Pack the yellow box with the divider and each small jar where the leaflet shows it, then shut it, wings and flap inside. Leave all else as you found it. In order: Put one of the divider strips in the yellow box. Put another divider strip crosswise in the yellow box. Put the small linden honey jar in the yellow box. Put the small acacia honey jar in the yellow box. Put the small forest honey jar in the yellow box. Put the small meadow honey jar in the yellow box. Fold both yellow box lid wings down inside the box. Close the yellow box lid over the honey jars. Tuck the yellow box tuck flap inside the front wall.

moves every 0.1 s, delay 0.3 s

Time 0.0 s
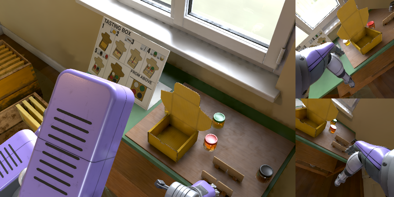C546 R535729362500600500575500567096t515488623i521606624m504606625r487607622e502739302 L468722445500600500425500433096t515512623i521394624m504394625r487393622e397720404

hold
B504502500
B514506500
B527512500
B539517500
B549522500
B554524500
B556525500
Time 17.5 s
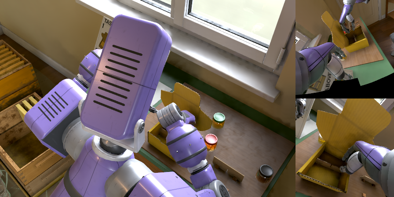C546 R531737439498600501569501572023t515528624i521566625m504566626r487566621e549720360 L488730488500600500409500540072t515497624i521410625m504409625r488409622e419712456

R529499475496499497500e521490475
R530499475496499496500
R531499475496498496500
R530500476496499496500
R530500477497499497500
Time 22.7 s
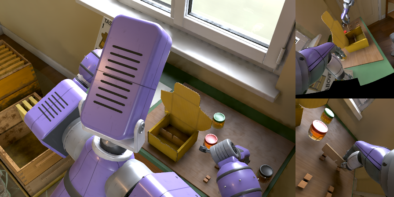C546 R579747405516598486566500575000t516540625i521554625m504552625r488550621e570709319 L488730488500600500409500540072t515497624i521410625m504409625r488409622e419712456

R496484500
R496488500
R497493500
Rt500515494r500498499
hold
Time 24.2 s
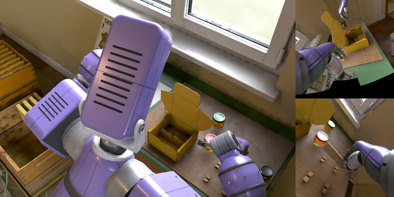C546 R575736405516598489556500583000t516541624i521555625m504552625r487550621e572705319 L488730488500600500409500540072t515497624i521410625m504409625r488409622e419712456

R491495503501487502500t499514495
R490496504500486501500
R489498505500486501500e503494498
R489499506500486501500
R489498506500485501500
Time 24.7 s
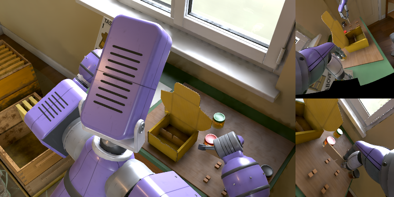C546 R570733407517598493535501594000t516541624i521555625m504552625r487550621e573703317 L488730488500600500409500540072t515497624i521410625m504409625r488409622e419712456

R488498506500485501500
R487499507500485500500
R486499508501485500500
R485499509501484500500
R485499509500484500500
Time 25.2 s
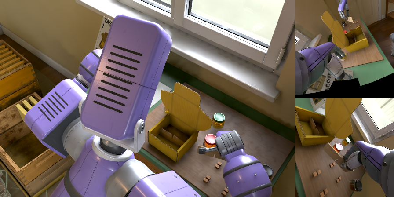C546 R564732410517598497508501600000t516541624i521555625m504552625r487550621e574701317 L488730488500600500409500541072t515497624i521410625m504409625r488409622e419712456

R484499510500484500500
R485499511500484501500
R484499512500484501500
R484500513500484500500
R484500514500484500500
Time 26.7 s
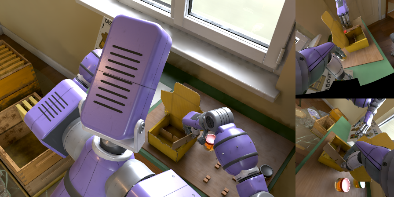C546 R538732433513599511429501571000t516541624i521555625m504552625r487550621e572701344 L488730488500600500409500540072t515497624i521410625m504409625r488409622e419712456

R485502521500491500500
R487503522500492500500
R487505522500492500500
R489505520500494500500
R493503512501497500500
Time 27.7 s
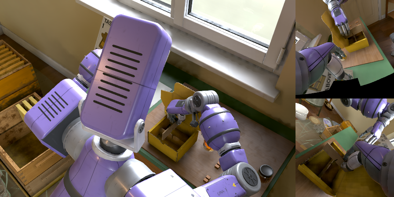C546 R527735449509599515414501551000t516541624i521555625m504552625r487550621e563700363 L488730488500600500409500541072t515497624i521410625m504409625r488409622e419712456

R504501502500501499500
R503502502
R502504501
R501507500
R500509499
R500509500
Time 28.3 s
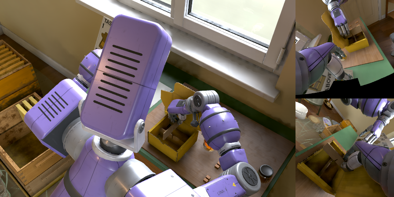C546 R528736450510598514414501552000t516541624i521555625m504552625r487550621e563700363 L488730488500600500409500540072t515497624i521410625m504409625r488409622e419712456

R500508500
R500508500
R500506500
hold
R500501500
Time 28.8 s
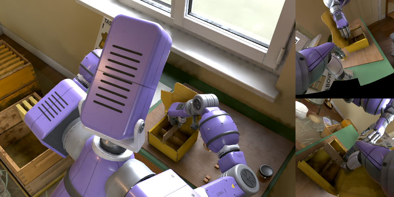C546 R528740450510598514414501552000t516541624i521555625m504552625r487550621e562702363 L488730488500600500409500540072t515497624i521410625m504409625r488409622e419712456

hold
R500500500499500500500
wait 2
R500502499501500500500
R500503499
R500504499
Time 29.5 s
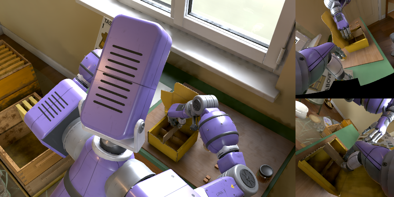C546 R528741450510599514414502552000t516541624i521555625m504552625r487550621e562702363 L488730488500600500409500540072t515497624i521410625m504409625r488409622e419712456

R500505499t498514495r501498499
R500506499
R500507500
R500507500
R500507500
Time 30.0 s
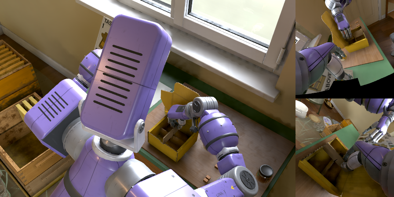C546 R528743449510598514414501552000t515541625i521555625m504552625r487550621e562704362 L488730488500600500409500540072t515497624i521410625m504409625r488409622e419712456

R500507500
R500506500
R500505500
R500505500
R500505500
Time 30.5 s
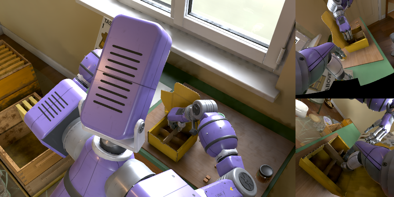C546 R528747449510598514414501552000t515541625i521555625m504552625r488550621e561705361 L488730488500600500409500540072t515497624i521410625m504409625r488409622e419712456

R500504500
R500505500
R500505500
hold
hold
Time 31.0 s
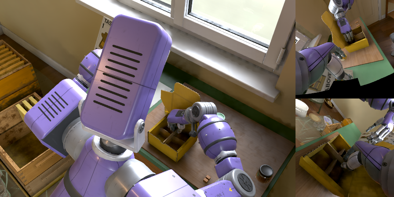C546 R528749449510598514414501552000t515541625i521555625m504552625r488550621e560706361 L488730488500600500409500540072t515497624i521410625m504409625r488409622e419712456

hold
hold
R500502501
R500503502
R500504502
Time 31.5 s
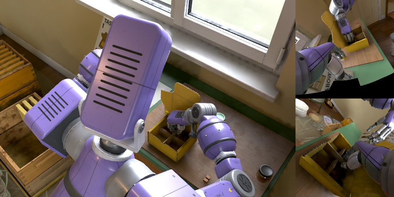C546 R528750449510598514414501552000t515541625i521555625m504552625r488550621e560707361 L488730488500600500409500540072t515497624i521410625m504409625r488409622e419712456

R501504501
R501504501
R501503500
R500503500
R500503500
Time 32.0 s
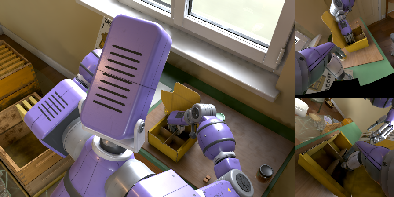C546 R528752450510598514414501552000t515541625i521555625m504552625r488550621e559707362 L488730488500600500409500540072t515497624i521410625m504409625r488409622e419712456

hold
hold
hold
Rt500507498i500496499m500498500r500499500
Rt501500500i500499500m500499500r500499500
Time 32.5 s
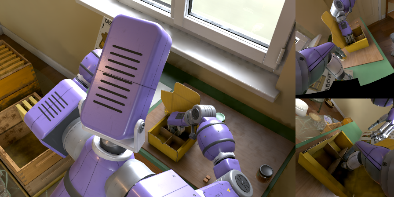C546 R528753450510598514415501552000t515541625i521555625m504552625r488550621e559708361 L488730488500600500409500540072t515497624i521410625m504409625r488409622e419712456

Rt500499500i500501500m500501500r500501500
Rt500499500i500502500m500502500r500502500
Rt499499500i500503500m500503500r500503500
Rt499498500i500503500m500503500r500504500
Rt499491500i500508500m500509500r500511500
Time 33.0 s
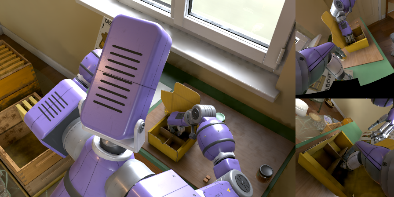C546 R528753450510598514414501552002t516538625i521556625m504553625r488551621e559708362 L488730488500600500409500540072t515497624i521410625m504409625r488409622e419712456

Rt500491499i500508500m500509500r500512500
Ri500505500r500510500
hold
hold
hold
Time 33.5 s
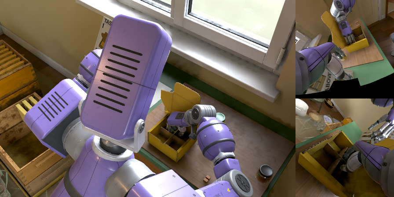C546 R528753450510598514414501552019t515530624i521565625m504563625r488563621e559708362 L488730488500600500409500540072t515497624i521410625m504409625r488409622e419712456

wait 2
R500489500
R500478499
R500472497e510487500
R500473494501501500500
R502471488502502500500
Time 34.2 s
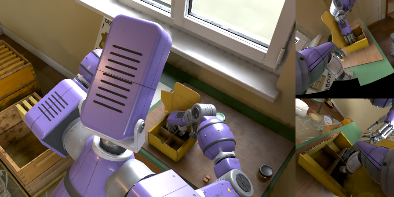C546 R528749450510598515414501552021t515529624i521565625m504564625r488565621e560706362 L488730488500600500409500540072t515497624i521410625m504409625r488409622e419712456

R506470483502503500500
R511478479502504499500
R515488478502504499500
R520495476502503499500
R526497474503503498500
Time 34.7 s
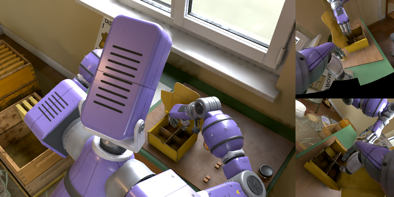C546 R531734443512598518417500556021t515529624i521565625m504564625r488565621e567701355 L488730488500600500409500540072t515497624i521410625m504409625r488409622e419712456

R531498472503504498500
R533498472503504498500
R533499474503504497500e509493463
R533500477503504497500
R536501482503503497500
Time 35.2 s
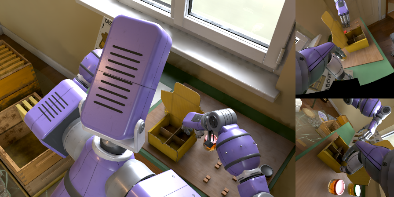C546 R545732429516596522421500561021t515529624i521565625m504564625r488565621e574701337 L488730488500600500409500540072t515497624i521410625m504409625r488409622e419712456

R540502488504502497500
R542500496504502496500
R544500503504502496500
R540500511504502496500
R533501519503501497500
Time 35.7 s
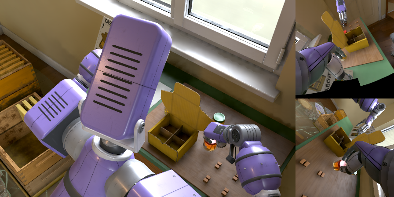C546 R565732422524593528424500565021t515529624i521565625m504564625r488565621e576698323 L488730488500600500409500540072t515497624i521410625m504409625r488409622e419712456

R525501528502501498500
R520501536
R515502540
R510502540
R503503536
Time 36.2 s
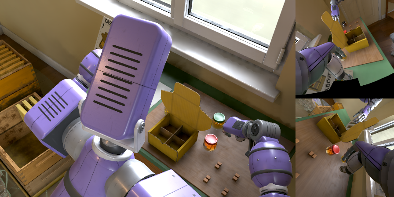C546 R582733433527591531426500567021t515529624i521565625m504564625r488565621e575698333 L488730488500600500409500540072t515497624i521410625m504409625r488409622e419712456

R497504532
R493505530
R490506529
R487506528e490496525
R485507528
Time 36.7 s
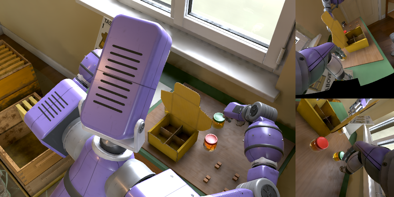C546 R583735452528591531425500567021t515529624i521565625m504564625r488565621e571696353 L488730488500600500409500541072t515497624i521410625m504409625r488409622e419712456

R484507526
R484506522
R490504513
R496501505
hold
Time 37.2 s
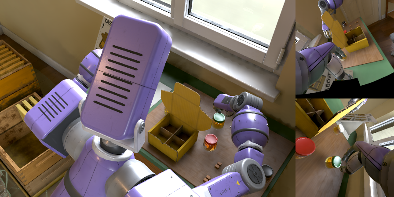C546 R576738466528591531426500567021t515529624i521565625m504564625r488565621e564695366 L488730488500600500409500540072t515497624i521410625m504409625r488409622e419712456

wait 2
Rt500496502i500506502m500497498r500499500
Rt499483503i498519503m501485486r501489493
Rt500469501i496532501m502481469r502477476
Rt500465498i495534497m502484458r502475455
Rt501474496m502493467r502487455
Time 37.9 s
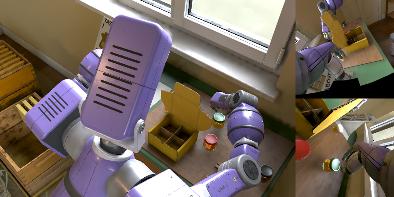C546 R575738467528591531426500567024t515527625i521568626m504563624r488564621e563695367 L488730488500600500409500540072t515497624i521410625m504409625r488409622e419712456

Rt500486497m501498483r501498470
Rm500499494r500502488
Rm500500495r500501496
Rm500501496
Rt500502501i499497501r500500499
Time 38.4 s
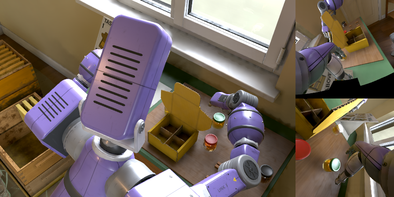C546 R575739467528591531426500567070t515489623i516603625m506543579r490540569e563695367 L488730488500600500409500540072t515497624i521410625m504409625r488409622e419712456

R500503500t500508501i499492501
R500506499t500511501i499488501
R500509499t500514501i500489500
R500510499i500497499
R500510500t500505499i500497499
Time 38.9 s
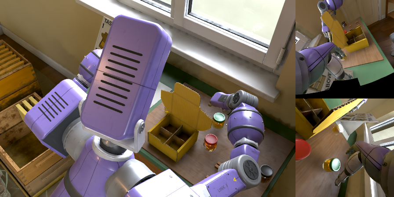C546 R575739467528591531426500567064t515491624i515597626m506544574r490540566e563695367 L488730488500600500409500540072t515497624i521410625m504409625r488409622e419712456

R500510500t500502498i500499500
R500510499t500498500i500493501r500500499
R500510499t500501500i500499500r499500500
R500509499r499500500
R499508499r500500501
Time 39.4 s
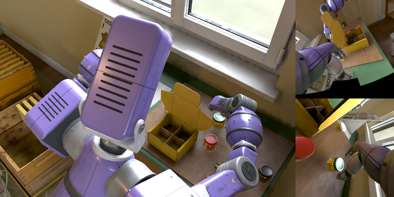C546 R575745467528591531426500567047t515504624i515589625m506544574r490540566e562698367 L488730488500600500409500540072t515497624i521410625m504409625r488409622e419712456

R500505500r501500500
hold
hold
hold
R500499500t500504500i500494500
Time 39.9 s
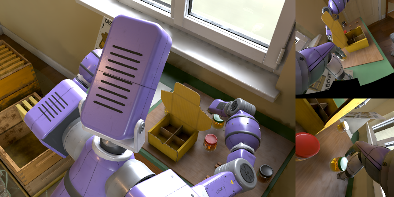C546 R575748466528591531426500567046t515505625i515588625m506544574r490540566e561699367 L488730488500600500409500540072t515497624i521410625m504409625r488409622e419712456

R500498500
Ri500494500
Rt500503500i500494500
Rt500503500i500495500
Rt500503500i500495500
Rt500503500i500495500
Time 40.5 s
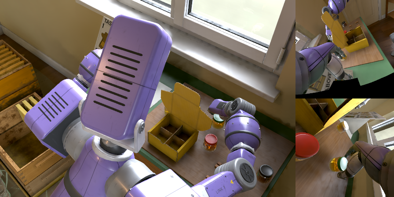C546 R575748466528591531426500567039t515509625i515581625m506544574r490540566e561699367 L488730488500600500409500540072t515497624i521410625m504409625r488409622e419712456

Rt500504500i500501500
Rt500504500i500501500
Rt500504500
Rt500504500
Rt500504500
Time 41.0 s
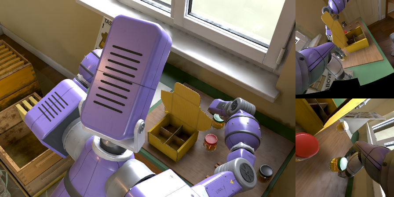C546 R575748466528591531426500567032t515514625i515579625m506544574r490540566e561699367 L488730488500600500409500540072t515497624i521410625m504409625r488409622e419712456

R500499500t500505500
R500496500t500503499i500496500
R500492500t500509498i501489499m500500497r500500498
R501489499t501515497i502482497r500500497
R501487499t501516497i502483497m500500497
R502489498t501512498i501488498m500500497r500500497
R503489497t501507499i501493499m500500497r500500497
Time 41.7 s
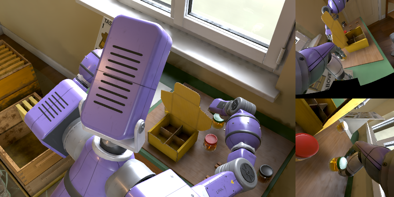C546 R575746466528591531426500567025t515520624i515576625m506544573r490540565e562698367 L488730488500600500409500540072t515497624i521410625m504409625r488409622e419712456

R504490497t500508499i500492499m500500497
R504491497t499491503i499508503m500500505r500500504
R502495498t498495503i498505503
Rt499497503i499503503
Rt500503501
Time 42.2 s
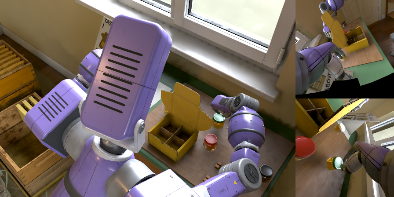C546 R576740465528591531426500567000t516537621i517557622m506544568r490540561e564696365 L488730488500600500409500540072t515497624i521410625m504409625r488409622e419712456

Rt500506500i500495500
Rt500506500i501494500
Rt500505500i501494500
Rt500504500i501494500
Rt500499500i500498500
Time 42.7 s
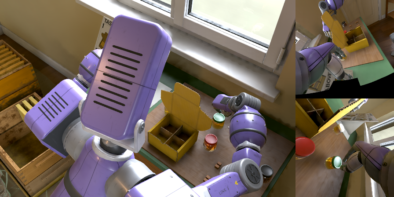C546 R576739464528591531426500567003t515535624i515561626m506544574r490540566e564696365 L488730488500600500409500540072t515497624i521410625m504409625r488409622e419712456

R499500502t500491500i499508500
R498501503t500485500i499515500
R497503504t500482500i499519500
R497505503t500481500i499519500
R497506502t500481500i500518500
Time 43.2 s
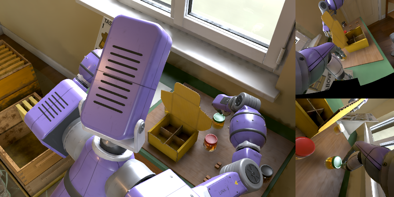C546 R576739465528591531426500567002t515534625i516559626m506544574r490540566e564696366 L488730488500600500409500540072t515497624i521410625m504409625r488409622e419712456

R498507502t500485500i500515500
R499508501i500509499
R500509500
R500510500
R499511500
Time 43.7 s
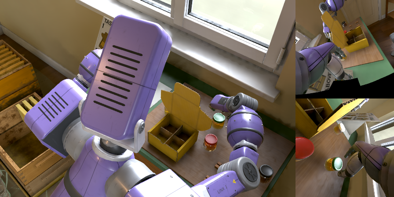C546 R575742466528591531426500567042t515508625i515586626m506544574r490540566e562697367 L488730488500600500409500540072t515497624i521410625m504409625r488409622e419712456

R499510500
R500509500
R501506500e500499501
R500505500
hold
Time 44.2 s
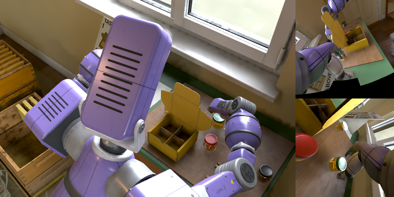C546 R575747466528591531426500567046t515505625i515588625m506544574r490540566e561699367 L488730488500600500409500540072t515497624i521410625m504409625r488409622e419712456

R500501500
hold
hold
Rt500501500i500497501
Rt500504500i500494501
Ri500494500
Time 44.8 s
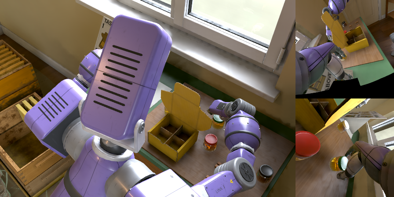C546 R575749466528591531426500567046t515505625i515588625m506544574r490540566e561699367 L488730488500600500409500540072t515497624i521410625m504409625r488409622e419712456

Ri500497500
Rt500503500i500497500
Rt500503500i500495500
Rt500503500i500496500
Rt500503500i500495500
Rt500504500i500499500
hold
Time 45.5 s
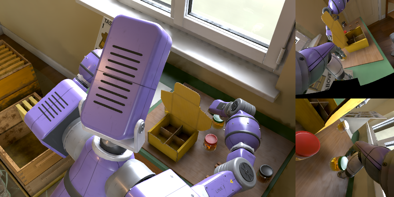C546 R575749466528591531426500567036t515511625i515580626m506544574r490540566e561699367 L488730488500600500409500540072t515497624i521410625m504409625r488409622e419712456

Rt500504500
Rt500504500
Rt500504500
Rt500505500
Rt500506499i500493499m500500499
Rt501514497i502483497m500500497r500500497
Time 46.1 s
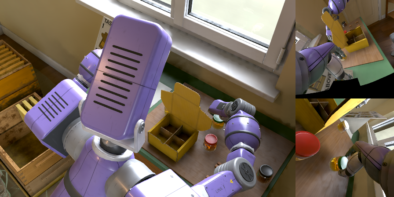C546 R575749466528591531426500567029t515518625i515579626m506544574r490540566e561699367 L488730488500600500409500541072t515497624i521410625m504409625r488409622e419712456

Rt502522495i503475495
Rm500500497
Rt502523495i503476495m500500497r500500497
Ri502476495m500500497
Rm500500497r500500497
hold
R500498500t502524494m500500497r500500497
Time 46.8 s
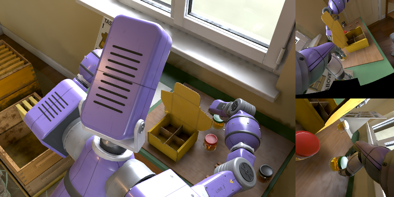C546 R575749466528591531426500567027t515518624i516577625m506544569r490540561e561699367 L488730488500600500409500540072t515497624i521410625m504409625r488409622e419712456

R500496500
R500492500
R500490500m500500497r499501498
R501490499
R501491498
R501494499m500501499r500502499
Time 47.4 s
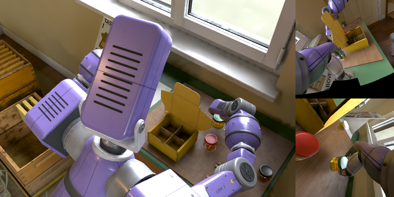C546 R575747466528591531426500567027t516519624i515577626m507544566r490540558e562698367 L488730488500600500409500540072t515497624i521410625m504409625r488409622e419712456

hold
R500499500
hold
hold
R502493496
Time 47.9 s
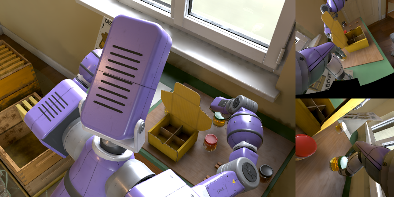C546 R575744466528591531426500567027t516519624i515577626m507545563r490543556e562697366 L488730488500600500409500540072t515497624i521410625m504409625r488409622e419712456

R505485492t500523494i503476494
R507480489
R507480488
R508482486
R508485483
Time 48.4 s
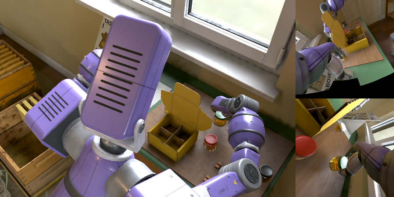C546 R577740464528591531426500567027t516519624i515577626m507545563r490543555e565696363 L488730488500600500409500541072t515497624i521410625m504409625r488409622e419712456

R509486478
R510488474
R511489471e513497472
R510490470
R507492470
